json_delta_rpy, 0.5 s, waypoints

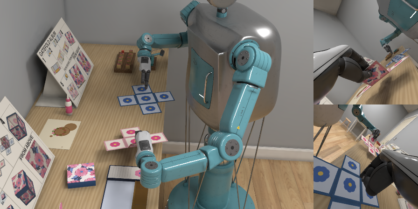R 275 -262 64, 12 28 -95, 38 87 30, 0, tips 21 44 80, 18 48 125, 6 44 75. L 457 194 114, -9 -76 -64, 8 64 -77, 0, tips 15 -41 123, 21 -52 125, 4 -53 125. Base. Camera 857 1322 1040, -32 -78 -54, -93 36 3

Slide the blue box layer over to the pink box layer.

{"right": {"position": {"x": -0.5, "y": -1.0, "z": -6.0}, "rotation": {"roll": -0.2, "pitch": 0.1, "yaw": -0.1}, "thumb": {"thumb_x": 0.5, "thumb_y": 0.0, "thumb_z": 0.5}, "index": {"index_x": 0.0, "index_y": -0.8, "index_z": -0.3}, "middle": {"middle_x": 0.0, "middle_y": -0.3, "middle_z": 0.2}}, "left": {"position": {"x": 0.0, "y": 0.1, "z": 0.0}, "thumb": {"thumb_x": 0.9, "thumb_y": -10.5, "thumb_z": -3.9}, "index": {"index_x": -0.5, "index_y": 6.4, "index_z": -2.6}, "middle": {"middle_x": 0.6, "middle_y": 3.3, "middle_z": -1.6}}, "base": {"forward": -0.4, "left": 0.5, "turn_left": 0.0}}
